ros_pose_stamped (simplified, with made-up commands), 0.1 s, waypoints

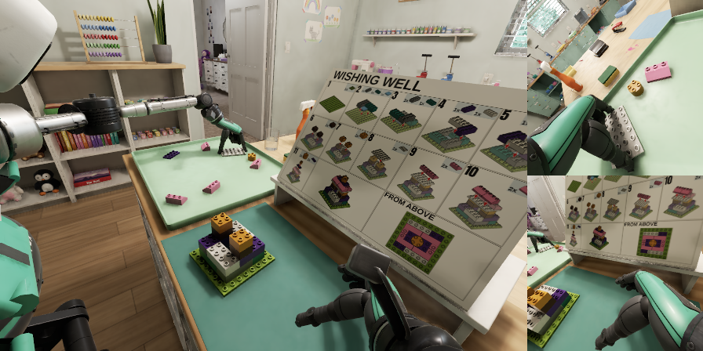R 462 -292 64, 0 70 -72, 100 0 0, 96, tips 15 -12 123, 21 106 124, 4 106 125, -13 107 122, -28 104 102. L 769 334 16, 1 0 -100, -88 47 -1, 65, tips 15 9 124, 15 -97 126, 6 -44 65, -10 -41 58, -21 -40 53. Camera 222 -382 393, 63 62 -48, 72 -70 4
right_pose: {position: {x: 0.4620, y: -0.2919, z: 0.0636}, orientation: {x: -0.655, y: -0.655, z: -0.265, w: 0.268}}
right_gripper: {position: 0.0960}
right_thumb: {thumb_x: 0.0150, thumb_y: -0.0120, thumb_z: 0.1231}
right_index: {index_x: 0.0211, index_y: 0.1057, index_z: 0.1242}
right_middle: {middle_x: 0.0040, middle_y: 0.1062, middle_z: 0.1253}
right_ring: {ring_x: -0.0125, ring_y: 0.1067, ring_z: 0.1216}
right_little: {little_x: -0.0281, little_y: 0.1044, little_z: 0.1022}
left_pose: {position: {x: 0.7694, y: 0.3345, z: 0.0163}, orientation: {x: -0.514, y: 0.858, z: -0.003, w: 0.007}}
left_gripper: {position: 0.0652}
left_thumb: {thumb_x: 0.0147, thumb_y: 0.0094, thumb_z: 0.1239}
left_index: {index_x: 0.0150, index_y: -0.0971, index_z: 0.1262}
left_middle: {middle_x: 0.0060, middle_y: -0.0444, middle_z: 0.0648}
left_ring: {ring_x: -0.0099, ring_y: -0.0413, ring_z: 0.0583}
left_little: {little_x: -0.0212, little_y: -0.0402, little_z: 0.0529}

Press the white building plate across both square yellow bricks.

right_pose: {position: {x: 0.4625, y: -0.2917, z: 0.0636}, orientation: {x: -0.656, y: -0.657, z: -0.261, w: 0.263}}
left_pose: {position: {x: 0.7687, y: 0.3352, z: 0.0162}, orientation: {x: -0.513, y: 0.858, z: -0.005, w: 0.010}}
left_gripper: {position: 0.0506}
left_thumb: {thumb_x: 0.0148, thumb_y: -0.0006, thumb_z: 0.1263}
left_index: {index_x: 0.0150, index_y: -0.0938, index_z: 0.1270}
left_middle: {middle_x: 0.0060, middle_y: -0.0448, middle_z: 0.0647}
left_ring: {ring_x: -0.0101, ring_y: -0.0411, ring_z: 0.0583}
left_little: {little_x: -0.0206, little_y: -0.0396, little_z: 0.0533}
